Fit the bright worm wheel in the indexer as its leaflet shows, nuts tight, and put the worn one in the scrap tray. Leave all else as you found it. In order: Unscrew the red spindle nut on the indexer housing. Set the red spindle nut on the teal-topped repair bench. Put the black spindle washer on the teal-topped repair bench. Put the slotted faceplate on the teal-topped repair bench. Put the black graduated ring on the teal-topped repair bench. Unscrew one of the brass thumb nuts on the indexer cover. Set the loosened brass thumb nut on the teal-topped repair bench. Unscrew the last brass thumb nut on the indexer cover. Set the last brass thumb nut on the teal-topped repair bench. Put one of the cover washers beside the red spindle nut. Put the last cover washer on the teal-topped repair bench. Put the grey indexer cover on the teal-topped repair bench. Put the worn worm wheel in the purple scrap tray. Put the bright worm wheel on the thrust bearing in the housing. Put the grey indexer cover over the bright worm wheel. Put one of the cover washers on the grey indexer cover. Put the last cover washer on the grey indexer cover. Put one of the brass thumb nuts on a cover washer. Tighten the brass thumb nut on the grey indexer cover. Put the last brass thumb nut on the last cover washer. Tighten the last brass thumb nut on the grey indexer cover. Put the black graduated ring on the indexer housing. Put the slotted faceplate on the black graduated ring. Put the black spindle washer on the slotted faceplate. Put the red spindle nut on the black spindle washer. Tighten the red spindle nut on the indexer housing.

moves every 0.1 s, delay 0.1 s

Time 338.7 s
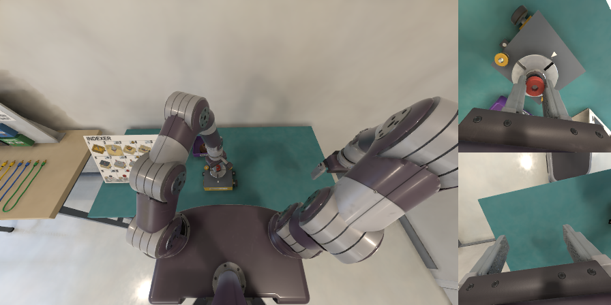C557 R598643314500600500400500500094e563536279 L483686346500600500414500449031e475564322 E500557

L500500498500560500500
L500500498500560501500
L499500498500560501500
L499500498500560500500
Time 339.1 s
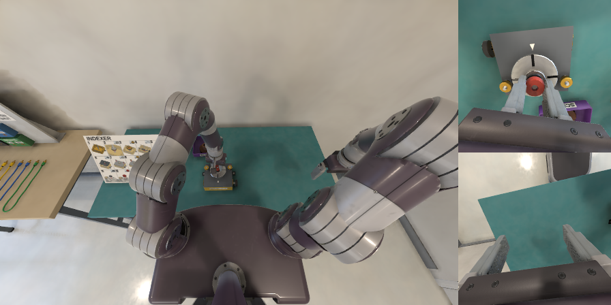C557 R598643314500600500400500500094e563536279 L483686346499600500406500535031e475564322 E500557

L500500498500560500500
L500500498500560500500
L500500498500560500500
L500499498500559501500
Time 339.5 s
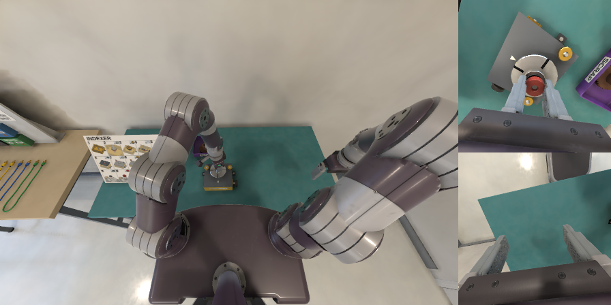C557 R598643314500600500400500500094e563536279 L483686346500600500469500595031e475564322 E500557

L500499498500560501500
L500500498500560500500
L500500498500560500500
L500499498500560500500
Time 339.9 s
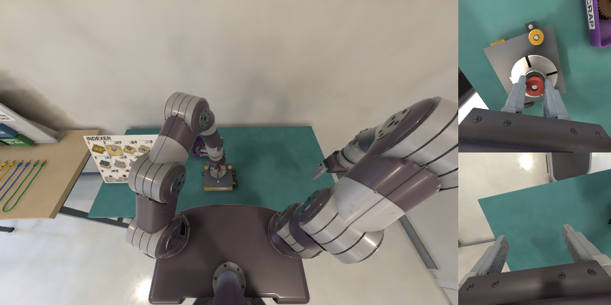C557 R598643314500600500400500500094e563536279 L483686346500600500555500584031e475564321 E500557

L500499498500560500500
L500499498500556500500
L500499498500535500500
hold
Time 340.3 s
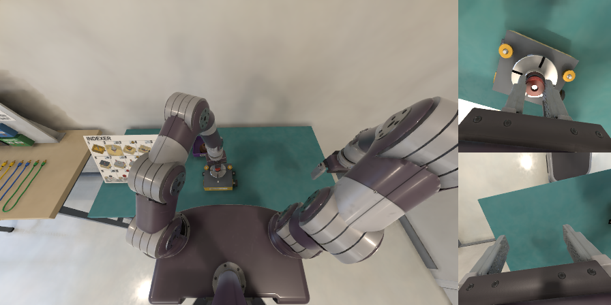C557 R598643314500600500400500500094e563536279 L483686346500600500599500516031e475564321 E500557

hold
L500499498500500500500
hold
L500499498500500500509
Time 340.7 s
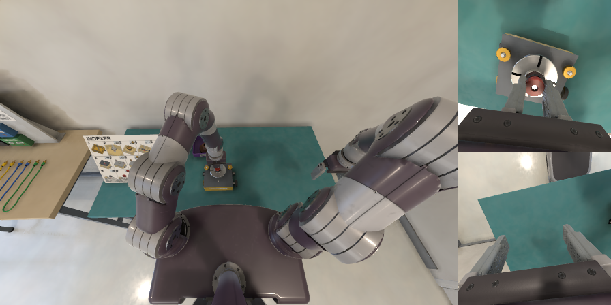C557 R598643314500600500400500500094e563536279 L483686346500600500599500511031e475564321 E500557

hold
L499499499500495500500
L499500500500474499500
L499500500500452499500
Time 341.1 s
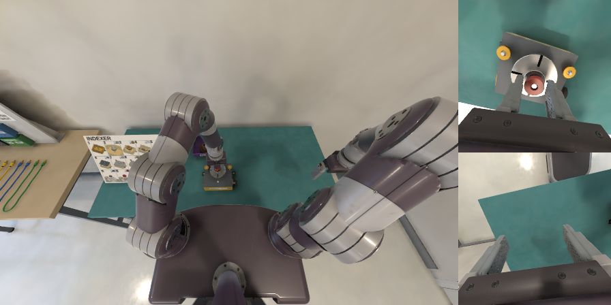C557 R598643314500600500400500500094e563536279 L483686346500600500599500514040e475564322 E500557

L499499499500443500500
L499499498500441500500
L499499498500441500500
L499499499500440500500
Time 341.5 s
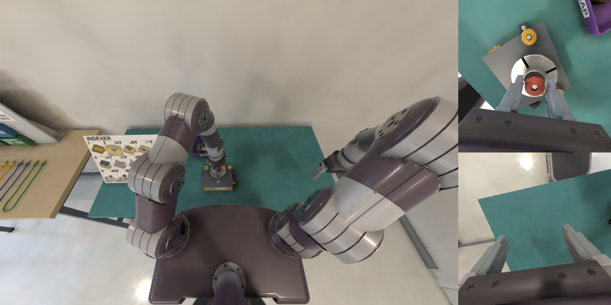C557 R598643314500600500400500500094e563536279 L483686346500600500551500586040e475564321 E500557

L499499500500440500500
L499500499500441500500
Re500501500 L499499499500440499500e501499503
L499499499500440499500
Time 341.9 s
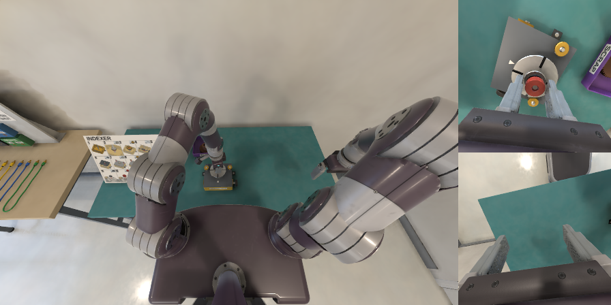C557 R598643314500600500400500500094e563536279 L483686346499600500465500594040e475564321 E500557

L499500499500440500500
L499500498500441500500
L499499498500441499500
L499499499500441499500
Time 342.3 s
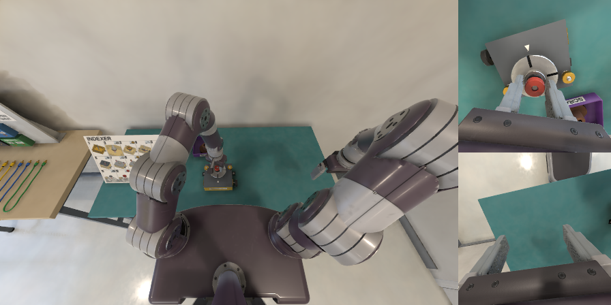C557 R598643314500600500400500500094e563537279 L483687346500600500405500530040e475564322 E500557

L500499499500441500500
L500499499500440500500
L499499499500440499500
L499499499500440499500
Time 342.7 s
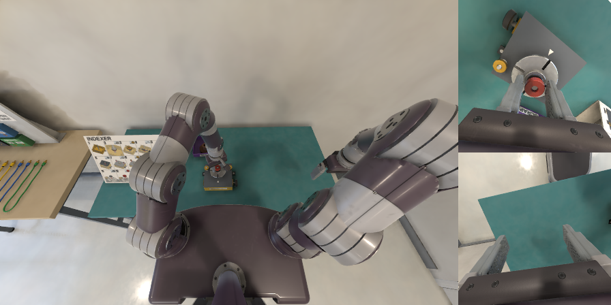C557 R598643314500600500400500500094e563537279 L483687346500600500417499444040e475565322 E500557

L499499499500441499500
L499499499500441500500
L499499499500441500500
L500499499500441500500
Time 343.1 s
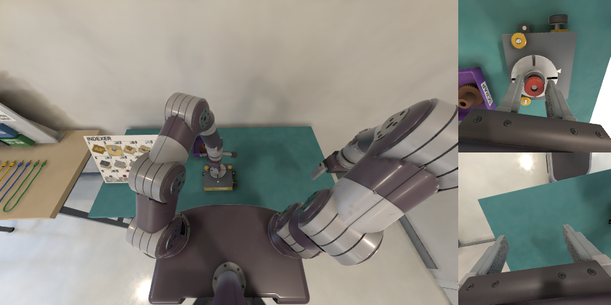C557 R598643314500600500400500500094e563537279 L483687346500600499491499400040e475565322 E500557

L499499499500440500500
L499499499501445500489
L499499499501466500500
L499500498500488499500
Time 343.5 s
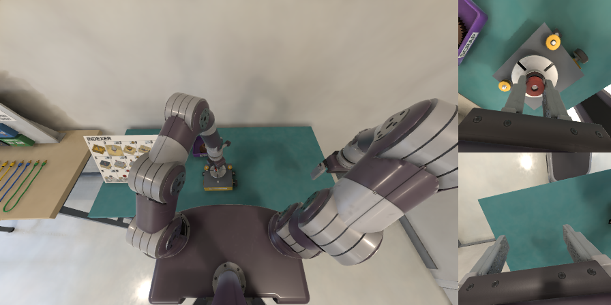C557 R598643314500600500400500500094e563537279 L483687346500600500567500426031e475564322 E500557

L499500498500498500500
L499500498500504500500
L499500498500525500500
L499500498500547500500
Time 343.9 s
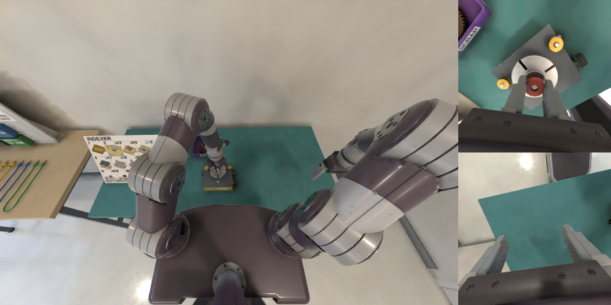C557 R598643314500600500400500500094e563537279 L483687346500600500565500424031e475564322 E500557

L499500498500558500500
L499500498500560501500
L499500498500560501500
L499500498500560500500
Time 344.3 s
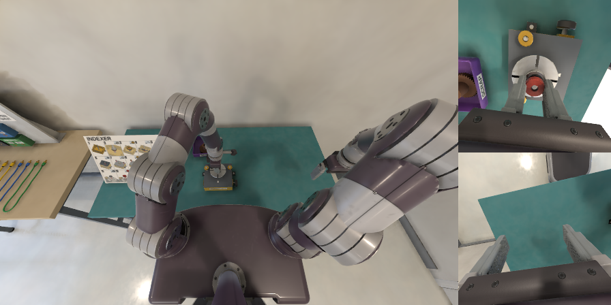C557 R598643314500600500400500500094e563537279 L483687346500600500486500401031e475564321 E500557

L499500498500559500500
L499500498500559501500
L499500498500559501500
L499500498500560500500
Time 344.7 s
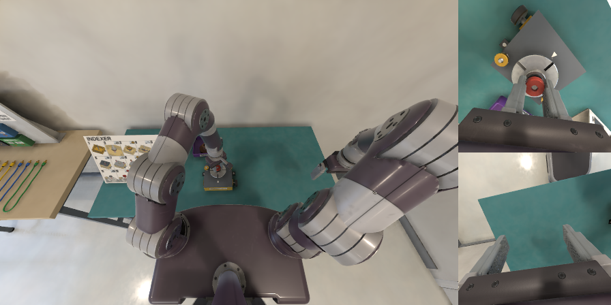C557 R598643314500600500400500500094e563537279 L483687346500600500414500448031e475565321 E500557

L499500498499560500500
L499500498500560501500
L499500499500560501500
L500500499500560501500
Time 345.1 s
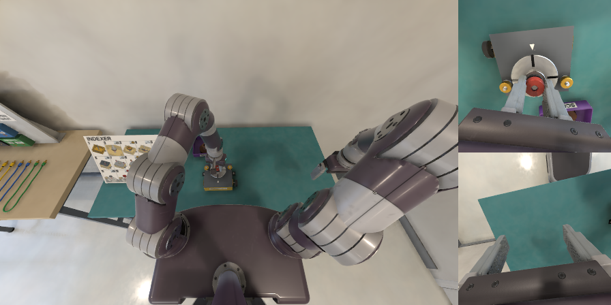C557 R598643314500600500400500500094e563537279 L483687346500600500406500535031e475565321 E500557

L500499499500560500500
L500499499500559500500
L500499499500559501500
L500499498500560500500
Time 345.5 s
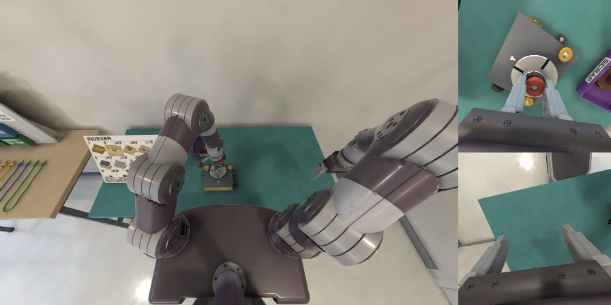C557 R598643314500600500400500500094e563537279 L483687346500600500469500595031e475565321 E500557

L500499498500560500500
L500499498501560500500
L500499498501560500500
L500499498500560500500
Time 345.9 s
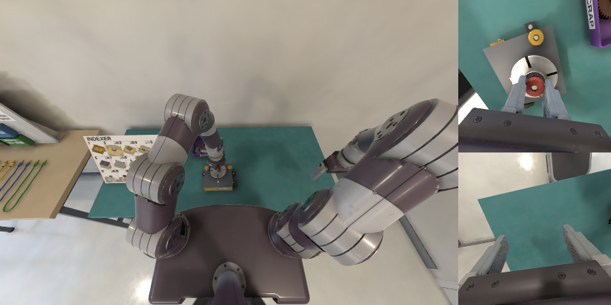C557 R598643314500600500400500500094e563537278 L483687346500600500555500584031e475565321 E500557

L500499498500559500500
L500499498500555500500
L500499498500535500500
L500499498500512500500
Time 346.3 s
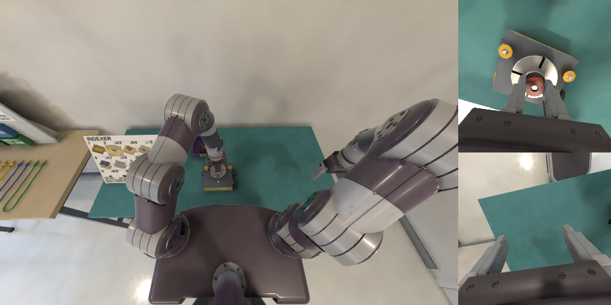C557 R598643314500600500400500500094e563537278 L483687346500600500599500516031e475565321 E500557

L500499498500502500500
hold
L500499499
hold
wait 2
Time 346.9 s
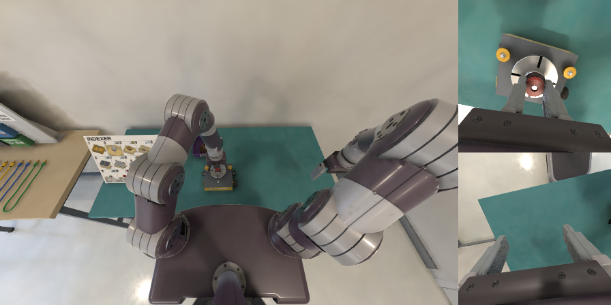C557 R598643314500600500400500500094e563537279 L483687346500600500599500511031e475565321 E500557

L499499499500500500500
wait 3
L500499499500500500508
hold
hold
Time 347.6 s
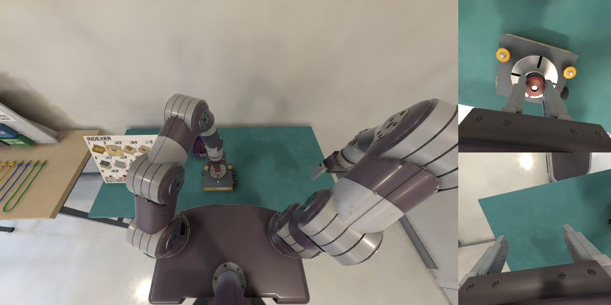C557 R598643314500600500400500500094e563537279 L483687346500600500599500511033e475565321 E500557

hold
hold
L499499499501483500500
L499499498501459500500
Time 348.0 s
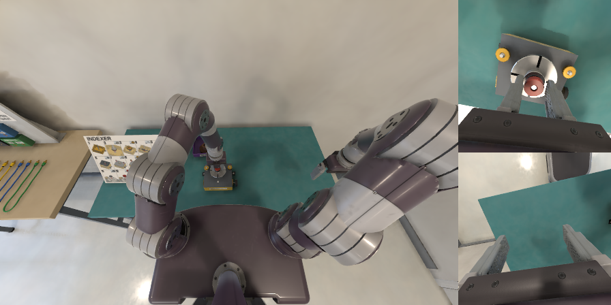C557 R598643314500600500400500500094e563537279 L483687347500600500599500514039e475565321 E500557

L499500498500445499500
L499500498500441499500
L499499499500441500500
L499499499500440500500
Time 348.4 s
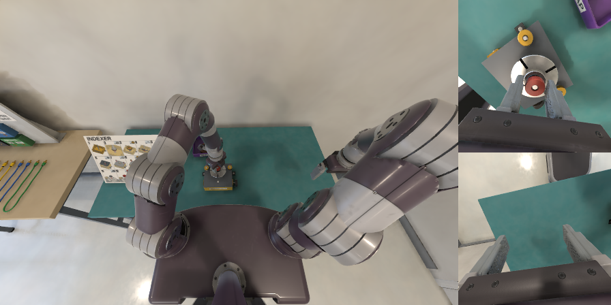C557 R598643314500600500400500500094e563537279 L483687346500600500558500581039e475565321 E500557

L499499499500440499500
L499499499500440499500
L499499499499440500500
L499500499499441500500
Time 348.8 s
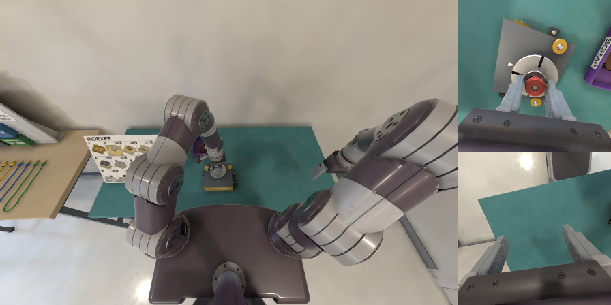C557 R598643314500600500400500500094e563537279 L483687346500600500472500596039e475565321 E500557

L499500499500441500500
L499499498500440500500
L499499498500440499500
L499499499500440499500
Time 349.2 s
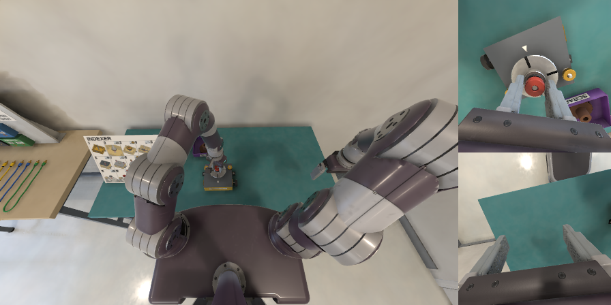C557 R598643314500600500400500500094e563537279 L483687346499600500408500539039e475565321 E500557

L499499499500441500500
L500499499500441500500
L500500499500440499500
L499499499500440499500
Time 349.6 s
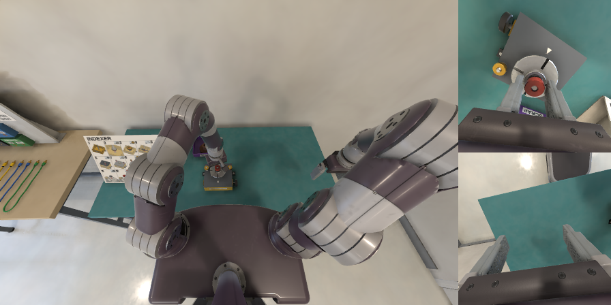C557 R598643314500600500400500500094e563537279 L483687346500600499412499452039e475565321 E500557

L499499499500441500500
L499499499500441500500
L499499499500440500500
L499499499501441499500
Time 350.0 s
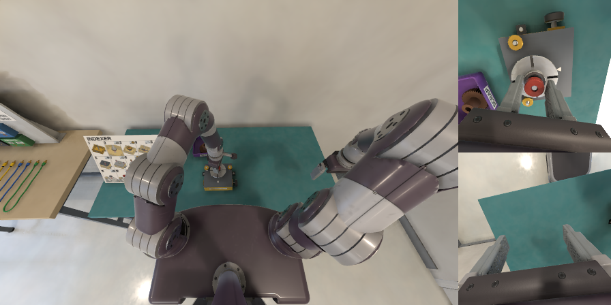C557 R598643314500600500400500500094e563537279 L483687346500600499483499402039e475565321 E500557

L499499499501441499500
L499499499500441500490
L499499499500456500500
L500500498500480500500
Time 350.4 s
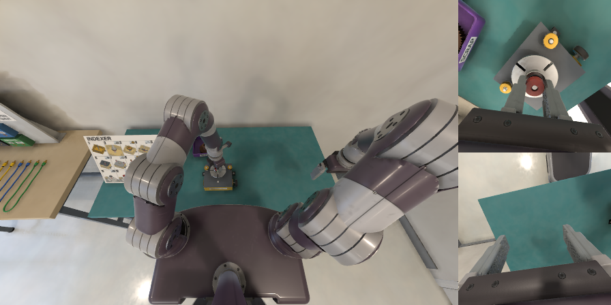C557 R598643314500600500400500500094e563537279 L483687346500600500563500423031e474565321 E500557

L500500498500511500500
L500500498500540500500
L500500498500556500500
L500500498500560500500
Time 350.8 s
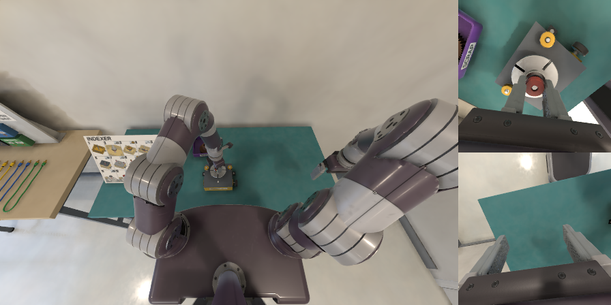C557 R598643314500600500400500500094e563537279 L483687346500600500549500413031e475565321 E500557

L499500498500560500500
L499500498500561500500
L499500498500561501500
L499500498500561501500
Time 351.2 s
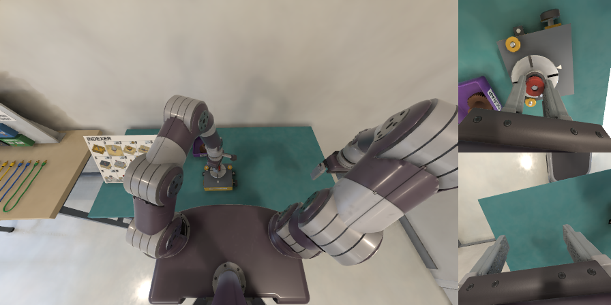C557 R598643314500600500400500500094e563537279 L483687346500600500453500412031e474565320 E500557

L500500498500560500500
L500500498500560500500
L500500498500560500500
L499500498500560501500
